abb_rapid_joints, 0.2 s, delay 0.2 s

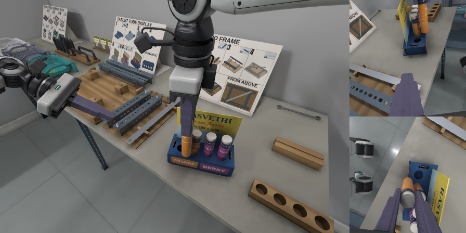R joints 125 0 -110 80 127 -80 163, 429 48 194, 2 -1 -100, 100 -5 2, 27. L joints 69 78 -71 89 -41 71 -85, 472 301 139, 17 -80 -57, -99 -14 -10, 0. Torso joints 277. Base. Camera 152 19 473, 73 16 -67, 22 -98 0
T_ROB_R: MoveAbsJ [125.0,0.3,-110.0,80.3,127.2,-80.0,163.1], vmax, fine, tool0;
T_ROB_R: g_MoveTo 26.6;
T_ROB_L: MoveAbsJ [68.6,78.2,-70.6,89.2,-40.9,70.8,-85.3], vmax, fine, tool0;
T_ROB_L: g_MoveTo 0.0;
Set_torso [277.1];
Set_base [0.0,0.0,0.0];

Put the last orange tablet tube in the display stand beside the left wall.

T_ROB_R: MoveAbsJ [125.8,-3.0,-111.8,81.1,121.3,-74.4,166.5], vmax, fine, tool0;
T_ROB_R: g_MoveTo 0.0;
T_ROB_L: MoveAbsJ [68.6,78.3,-70.6,89.1,-40.8,70.9,-85.4], vmax, fine, tool0;
Set_base [-0.2,-0.1,0.0];
